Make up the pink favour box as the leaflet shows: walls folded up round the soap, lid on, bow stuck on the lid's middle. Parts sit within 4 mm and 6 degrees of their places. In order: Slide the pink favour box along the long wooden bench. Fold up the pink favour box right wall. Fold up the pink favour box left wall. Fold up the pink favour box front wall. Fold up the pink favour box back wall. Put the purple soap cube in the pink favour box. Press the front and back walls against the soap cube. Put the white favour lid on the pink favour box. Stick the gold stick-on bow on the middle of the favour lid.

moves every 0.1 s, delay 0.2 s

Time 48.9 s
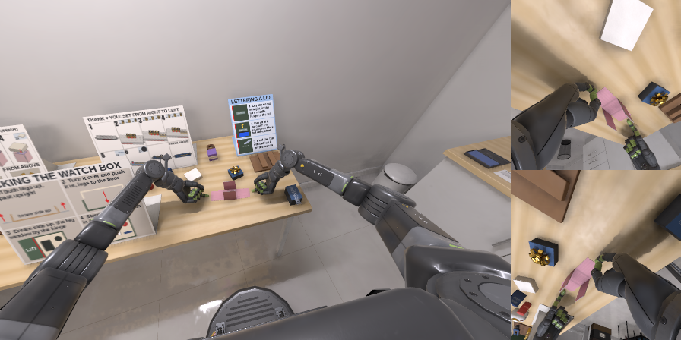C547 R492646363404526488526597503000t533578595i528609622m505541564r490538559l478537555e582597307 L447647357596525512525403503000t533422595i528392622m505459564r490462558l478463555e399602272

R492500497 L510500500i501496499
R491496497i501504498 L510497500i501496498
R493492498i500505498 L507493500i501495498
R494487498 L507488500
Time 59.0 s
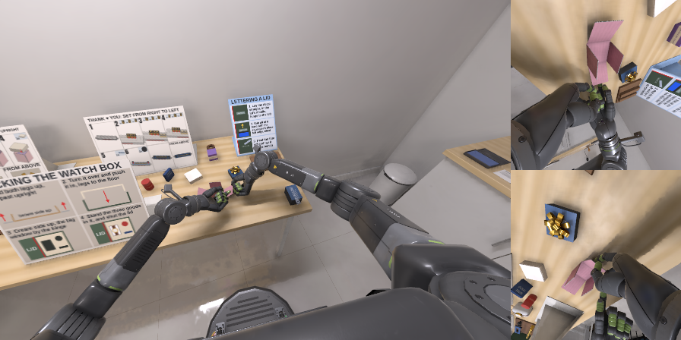C547 R467645361404526487526597504000t533578595i529610621m505541564r490538559l478537555e564598312 L470632352573486567490401490000t533422595i528390622m505459564r490462558l478463555e402620246

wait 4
R501498499
R502497499
R503495500
R506489501
R510483501
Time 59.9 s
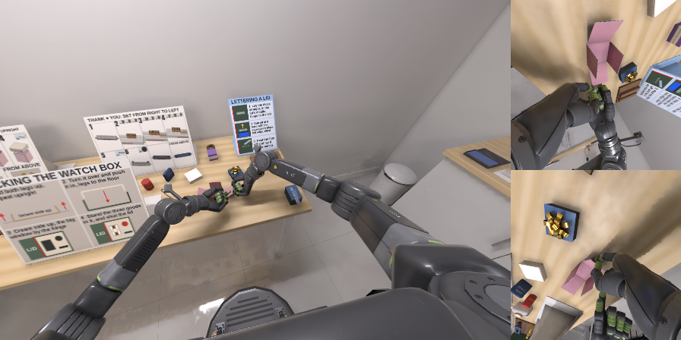C547 R468645361404526487526596504000t533578595i529610621m505541564r490538559l478537555e564598312 L470633352573486567490401490000t533422595i528390622m505459564r490462558l478463555e402620246

R518481502
R524483503
R524490503
R518496502
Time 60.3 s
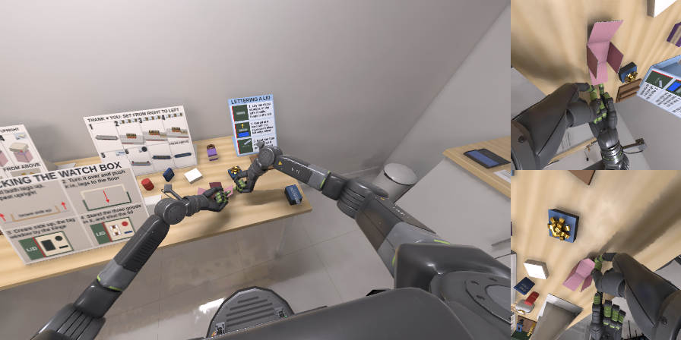C547 R472640362404526488526596504000t533578595i529610621m505541564r490538559l478537555e568596313 L470633352573486567490401490000t533422595i528390622m505459564r490462558l478463555e402620246

R510499500
R504499500
hold
hold
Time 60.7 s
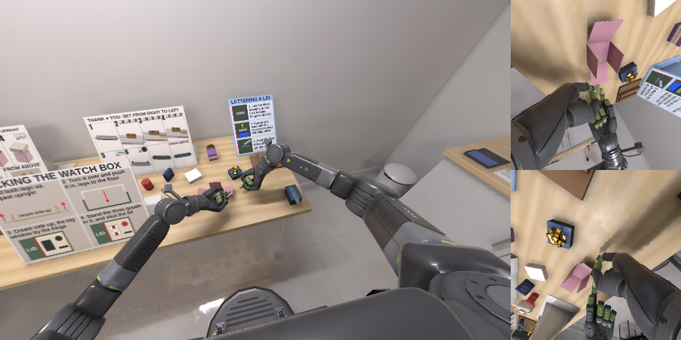C547 R478638363404526487526596504000t533578595i529610621m505541564r490538559l478537555e573595312 L470633352573486567490401490000t533422595i528390622m505459564r490462558l478463555e402620246

hold
hold
hold
L500498499
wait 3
L501495499
L500492499
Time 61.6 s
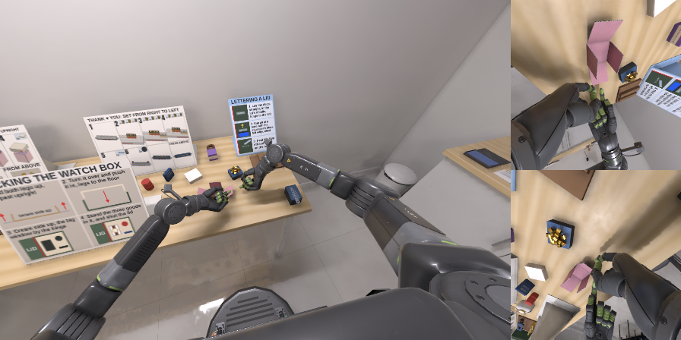C547 R478638363404526487526596504000t533578595i529610621m505541564r490538559l478537555e574595312 L470632352573486567490401490000t533422595i528390622m505459564r490462558l478463555e402620246

L497487499499500502500
R501498499 L493486499496502505500
L484487500492505511500
R501497498500501500500 L476492501487507517500
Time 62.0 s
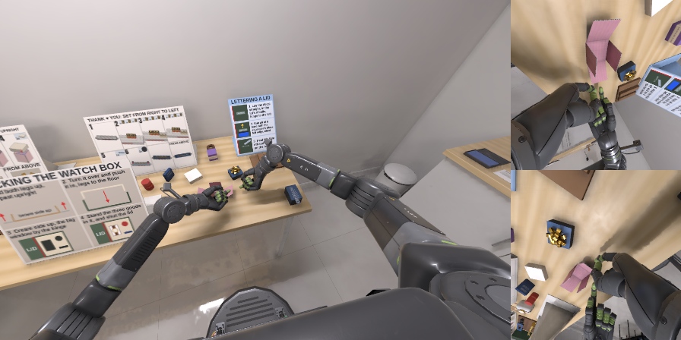C547 R478638363404526487526597504000t533578595i529610621m505541564r490538559l478537555e574595312 L470630352573487567490401491000t533422595i528390621m505459564r490462558l478463555e401620246

R501497498 L470495502485508521500
R502497498 L469497503483509523500e482465535
R503497498500501500500 L468498503483509523500
R505497498 L466498505484509522500
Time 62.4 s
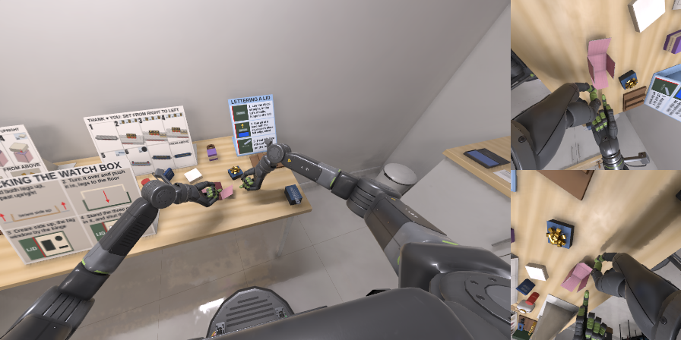C547 R479638362404526488526597504000t533578595i529610621m505541564r490538559l478537555e574595312 L462628352578510562509401505000t533422595i528390621m505459564r490462558l478463555e395612254

R516499499500501500500 L463503508487507517500
R529500500 L460509512492505512500
R534501501 L464517513496502506500
R530501501 L472521511
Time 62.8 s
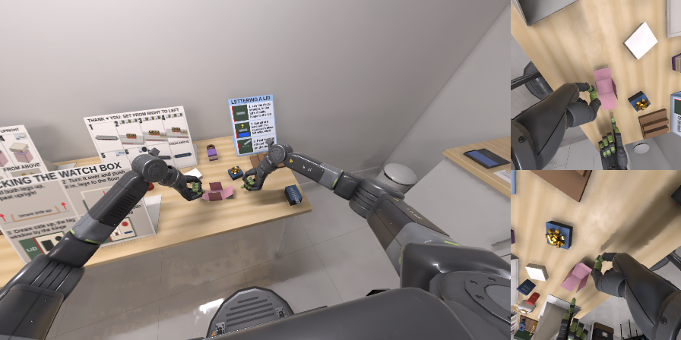C547 R481638362404526489526596503000t533578595i529610621m505541564r490538559l478537555e577595311 L449629354577543548537410522000t533422595i528390621m505459564r490462558l478463555e391600266

R519501500 L486520508
L497516504
L508509503
L514503502
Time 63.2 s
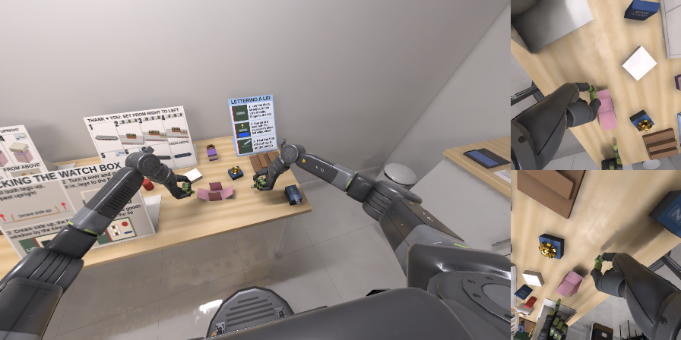C547 R492638363404526489526596503000t533578595i529610621m505541564r490538559l478537555e584594308 L438637358576548544542412524000t533422595i528390621m505459564r490462558l478463555e391599267

L520499502
L523498501
L525499501
L525499501
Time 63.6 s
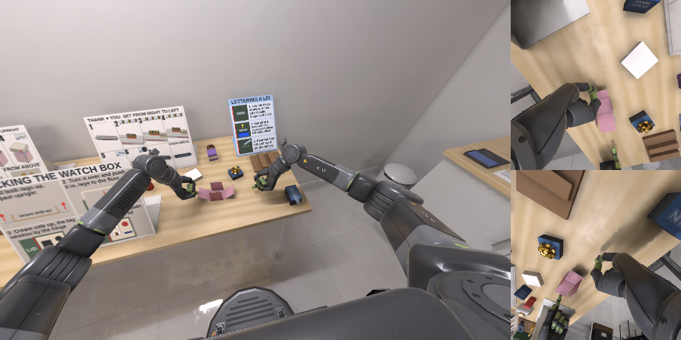C547 R492638363404526489526596503000t533578595i529610621m505541564r490538559l478537555e584594308 L442640359575548545542412524000t533422595i528390621m505459564r490462558l478463555e394600269

L526499502
L525498502
L520498501e509499509
L513497500
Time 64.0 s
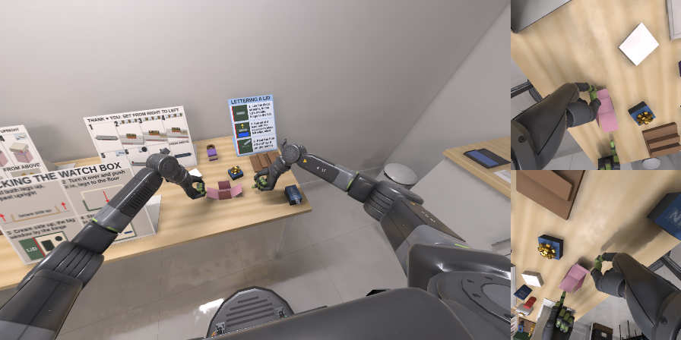C547 R492638363404526489526596503000t533578595i529610621m505541564r490538559l478537555e584594308 L452640360575548545542412524000t533422595i528390621m505459564r490462558l478463555e398602272

L504491497501501499500
L498486493502502496500
L496482488504505490500
L500483484507508483500
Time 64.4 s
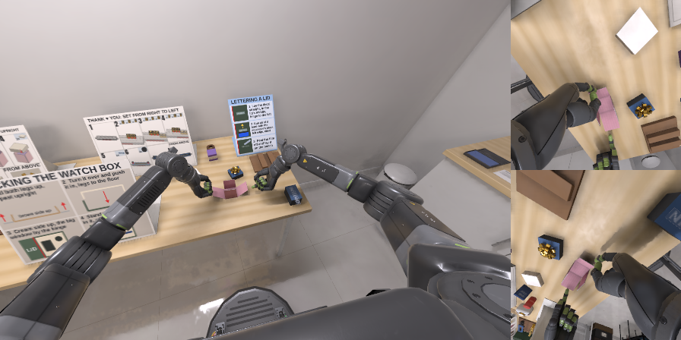C547 R492638363404526489526597503000t533578595i529610621m505541564r490538559l478537555e584594308 L457639360576548544542412524000t533422595i528390621m505459564r490462558l478463555e400602274

L504484481510510478500
L507485482512509477500
L512488486512501479500
L518493491511492481500
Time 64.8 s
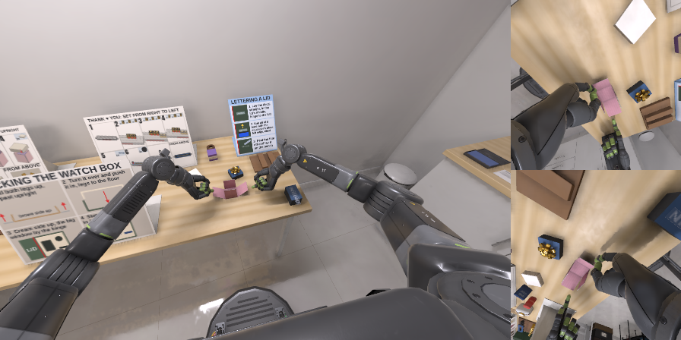C547 R492638363404526489526597503000t533578595i529610621m505541564r490538559l478537555e584594308 L458632355586530541526404514000t533422595i528390621m505459564r490462558l478463555e395604266

L525498494510483483500
L527499497509479485500
L524499498508481488500
L518499498506485491500
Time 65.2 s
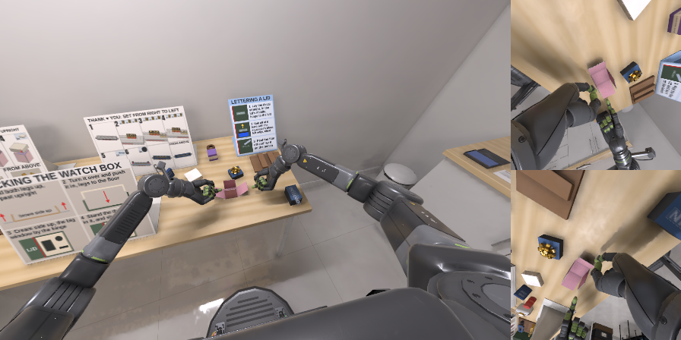C547 R492638363404526489526596503000t533578595i529610621m505541564r490538559l478537555e584594308 L464628352587501549501400500000t533422595i528390621m505459564r490462558l478463555e397613255

L510499498503491495500
hold
hold
hold
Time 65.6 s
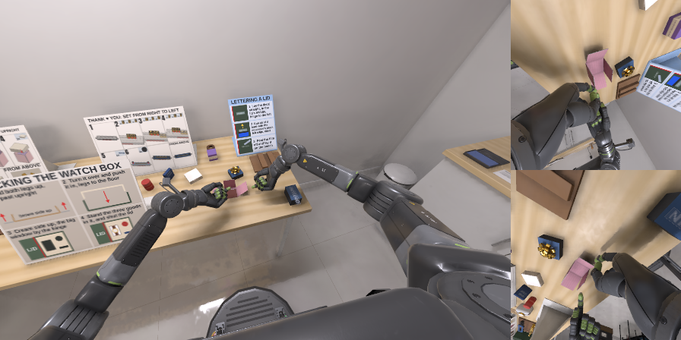C547 R492638363404526489526597503000t533578595i529610621m505541564r490538559l478537555e584594308 L471627353575486565490401491000t533422595i528390621m505459564r490462558l478463555e403621247

hold
R499500503500498500500 L500501500500498500500
R498502507500497500500 L500503501500496500500
R496505511500494500500 L501505502500494500500
R495506512500493500500 L501506503501493500500e507505497
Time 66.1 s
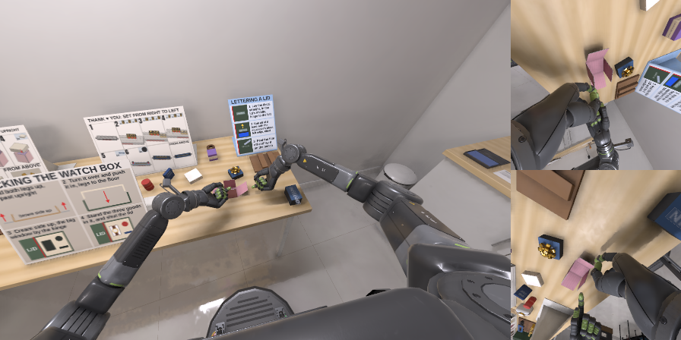C547 R492639363404526489526596503000t533578595i529610621m505541564r490538559l478537555e583594308 L471627353574486566490401491000t533422595i528390621m505459564r490462558l478463555e403621247

R494505508500494500500 L501508502
R495504504 L501509501500497500500
R496502500 L501507499
R497502498 L501505499
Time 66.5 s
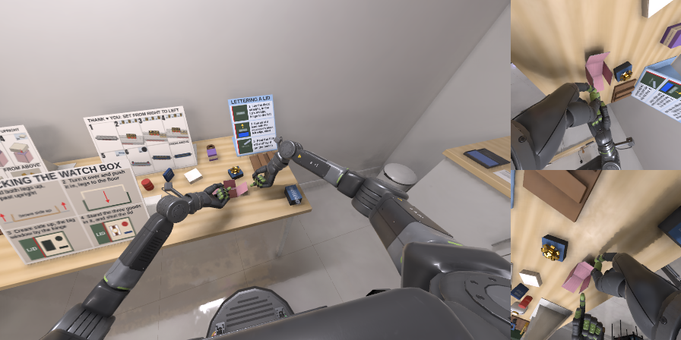C547 R490641367405526481525597505000t533578595i529610621m505541564r490538559l478537555e576594311 L471630354569486571490401489000t533422595i528390621m505459564r490462558l478463555e406623246

hold
hold
R500499500 L501500499
hold
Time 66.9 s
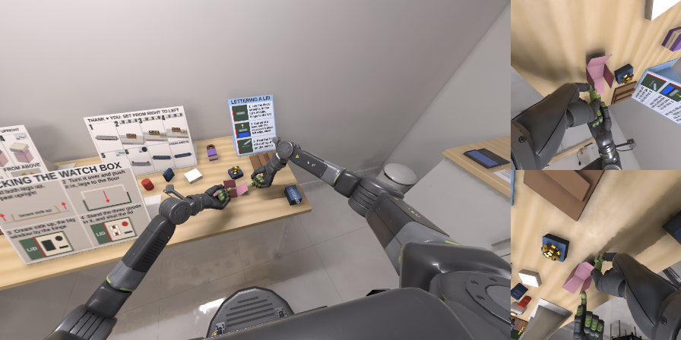C547 R489642367405526480526597505000t533578595i529610621m505541564r490538559l478537555e575594312 L471632355568486572491401489000t533422595i529393623m505459564r490462558l478463555e407623246

Li500496498
hold
L500498499i500494498
L500496499i500494498
L500494500
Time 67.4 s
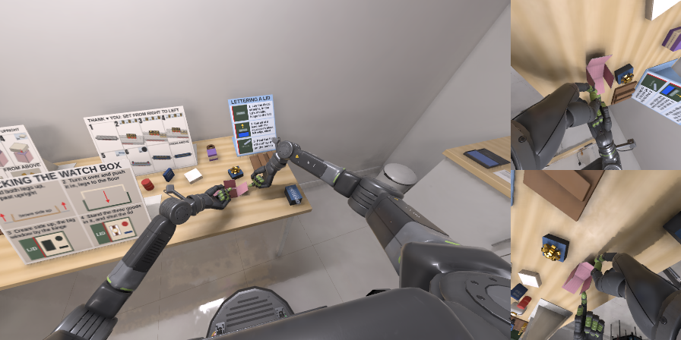C547 R489642367405526481526597505000t533578595i529610621m505541564r490538559l478537555e575594312 L471632354568486572491401489000t533422595i529393622m505459564r490462558l478463555e407623246

L500494500i500495498
L500495501
hold
L499500500i500501500
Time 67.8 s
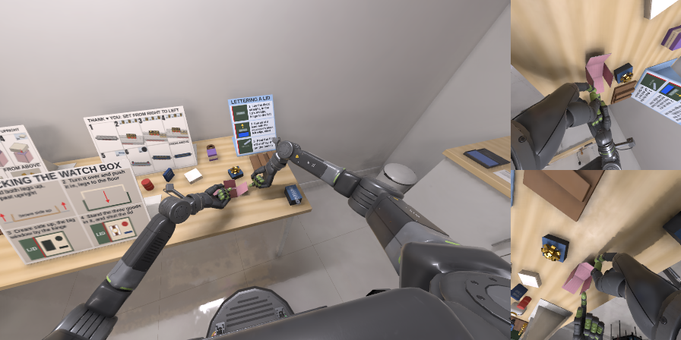C547 R489642367405526481526597505000t533578595i529610621m505541564r490538559l478537555e575594312 L471631355568486572491401490000t533422595i529388621m505459564r490462558l478463555e407623246

L499504500i500503501
L500505499i500503501
L500505499
hold
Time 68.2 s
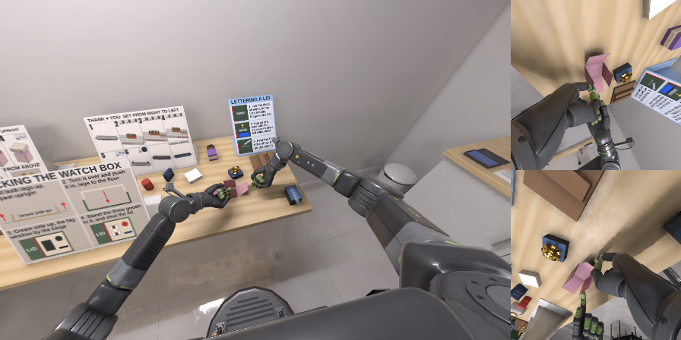C547 R489642367405526481526597505000t533578595i529610621m505541564r490538559l478537555e575594312 L471631355568486572491401490000t533422595i529389621m505459564r490462558l478463555e407623246

hold
hold
L501499498i500496499
L501497497i500495498
L501494496
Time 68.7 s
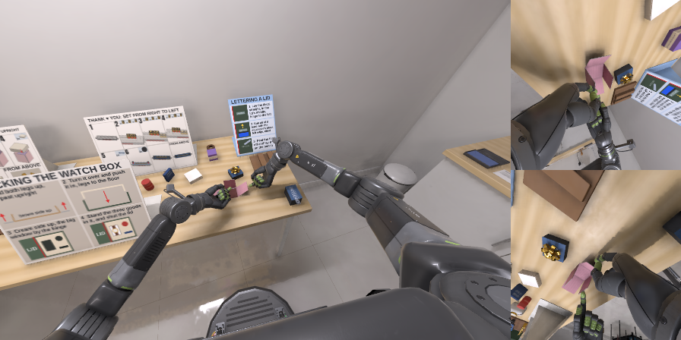C547 R489642367405526481526597505000t533578595i529610621m505541564r490538559l478537555e575594312 L471632355568486572491401489000t533422595i529393622m505459564r490462558l478463555e407623246

L501491496i500495498
L500490498
L500490500i500500501
L499493501i500502501
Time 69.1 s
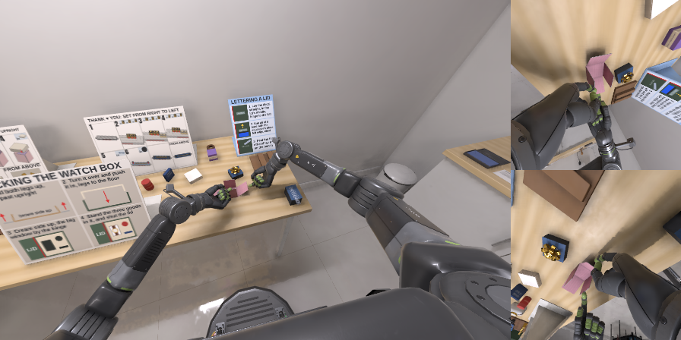C547 R489642367405526481526597505000t533578595i529610621m505541564r490538559l478537555e575594312 L471631354568486572491401490000t533422595i529389621m505459564r490462558l478463555e407623246

L499497501
L499502501
L499506500
L500508499
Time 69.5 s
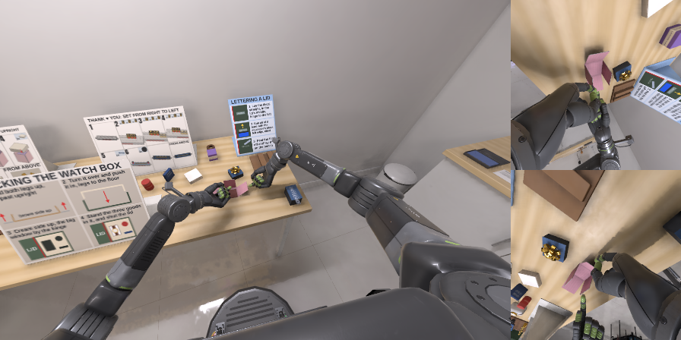C547 R489642367405526481526597505000t533578595i529610621m505541564r490538559l478537555e575594312 L471629355568486572491401490000t533422595i529390621m505459564r490462558l478463555e407623246

L500507498
L500505498
L500503498
L501503498
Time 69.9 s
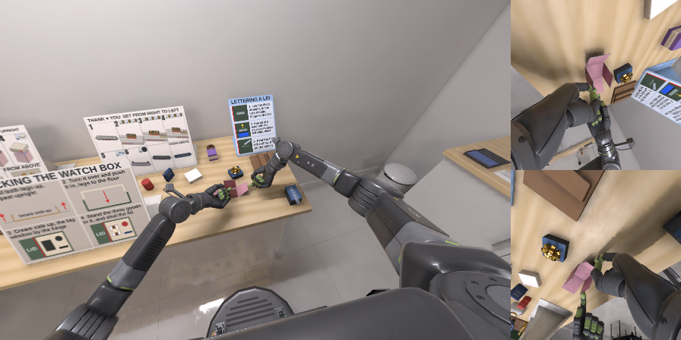C547 R489642367405526481526597505000t533578595i529610621m505541564r490538559l478537555e575594312 L471631355568486572491401490000t533422595i529390622m505459564r490462558l478463555e407623246

L501502498
hold
L500501498i499495498
hold
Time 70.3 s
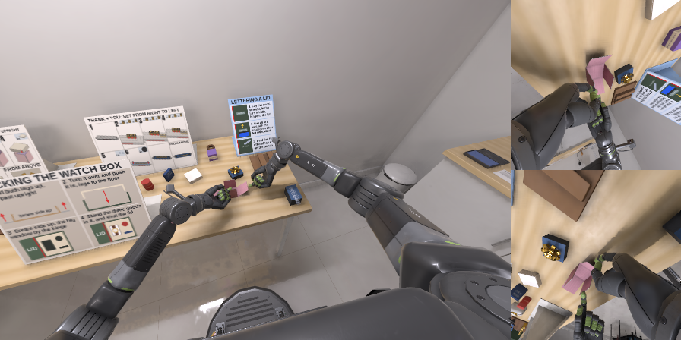C547 R489642367405526481526597505000t533578595i529610621m505541564r490538559l478537555e575594312 L471632355568486572491401489000t533422595i529394623m505459564r490462558l478463555e408624246

Li499494498
Li499493497
Li500492497
R499499498 L501501498i500492497
R497499498 L501501497i500491496
R493498497 L501501497i500490496
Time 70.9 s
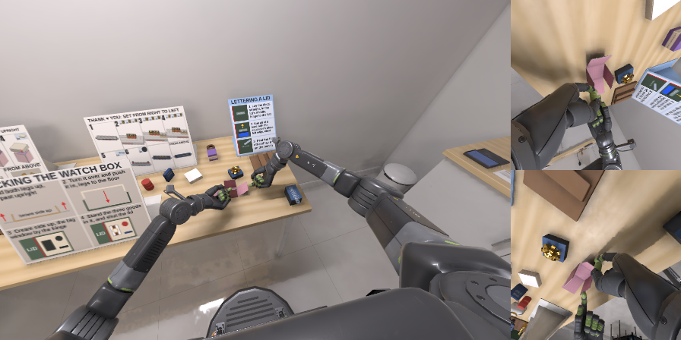C547 R489642368405526481526597505000t533578595i529610621m505541564r490538559l478537555e575594312 L471632355568486572491401489000t533422595i528394623m505459564r490462558l478463555e407624245

R487495497 L501501497
R480490496
R474488495 Li500490496
R471490494
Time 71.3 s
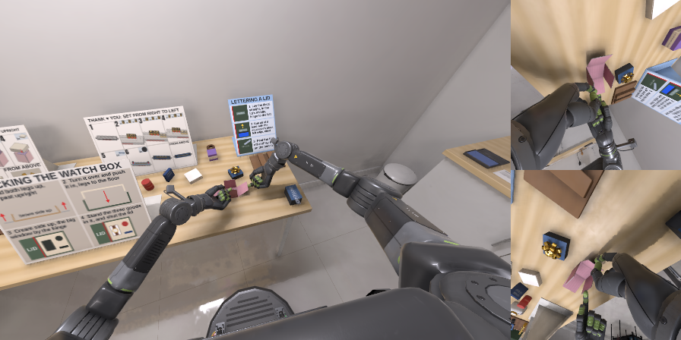C547 R487642367405526481526597505000t533578595i529610621m505541564r490538559l478537555e574594312 L472632354568486572491401489000t533422595i529392622m505459564r490462558l478463555e407624245

R471496493 Li500490496
R472502493i499500500
R477510494 Li500490495
R483515495 Li500489495
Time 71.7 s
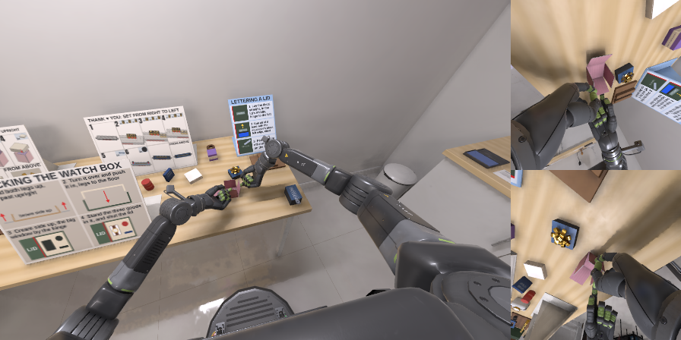C547 R477638365405526481526596505000t533578595i529610621m505541564r490538559l478537555e569594314 L472632354568485572491401489000t533422595i529392622m505459564r490462558l478463555e408624245

R489517496
R493513498
R497509499
hold
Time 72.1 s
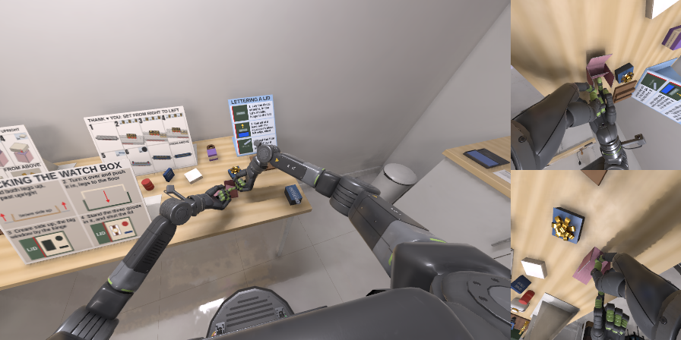C547 R469643363405526480526597505000t533578595i529610622m505541564r490538559l478537555e563596314 L472632354568485572491401489000t533422595i528391622m505459564r490462558l478463555e408624245

R500502499 Li500489495
hold
Ri501502499
Li501488495
Ri501503498
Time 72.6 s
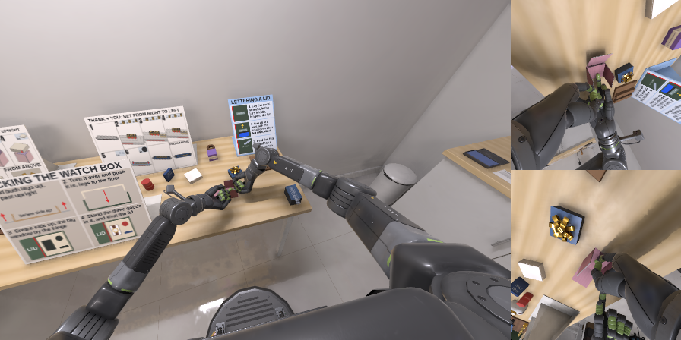C547 R469646363406527481526596506000t533578595i528608622m505540564r490538559l478537555e561597314 L472632354568485572491401489000t533422595i528391622m505459564r490462558l478463555e408624245

Ri501504498
hold
Ri500502499 Li501487494
R500499499 Li500488494
R501498499 Li500490494
R503494500m500499501 Li500491495
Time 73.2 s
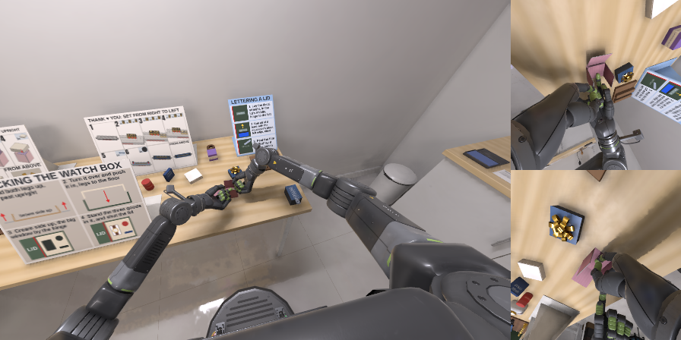C547 R469646363406526481526596506000t533578595i529608621m505540564r490538559l478537555e561597314 L472631354568485572491401489000t533422595i529390622m505459564r490462558l478463555e408624245

R507487501 Li501488494
R514481503
R522481503i501502500 Li501487494
R524486504i500501501m500501499 Li501487494
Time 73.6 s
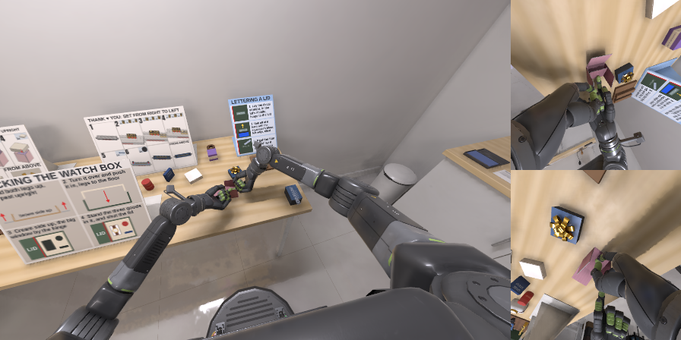C547 R470643363405526481526596505000t533578595i529609621m505540564r490538559l478537555e563596314 L472632354568485572490401489000t533422595i528391621m505459564r490462558l478463555e408624245

R521493504i500500501
R514497504
Ri500499500
hold
